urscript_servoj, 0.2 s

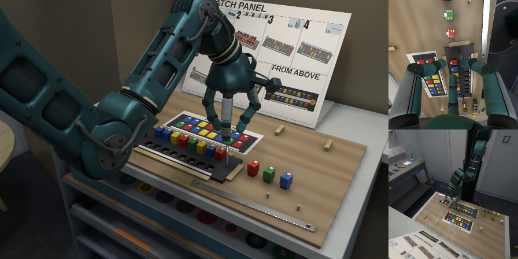R joints 34 26 103 -20 -93 -156, 449 -293 100, 0 -1 -100, -42 91 -1, 34, tips 0 -25 152, 22 13 152, -22 13 152. Torso joints 709. Base. Camera -178 -289 464, 86 9 -51, 10 -99 0
servoj([0.5903, 0.4574, 1.7916, -0.3459, -1.6176, -2.7226])
rq_move(197)
set_thumb([0.000, -0.025, 0.152])
set_index([0.022, 0.013, 0.152])
set_middle([-0.022, 0.013, 0.152])
set_torso([0.709])
set_base([0.000, 0.000, 0.0000])

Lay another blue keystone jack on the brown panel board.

servoj([0.4716, 0.4521, 1.8057, -0.3919, -1.6552, -2.6661])
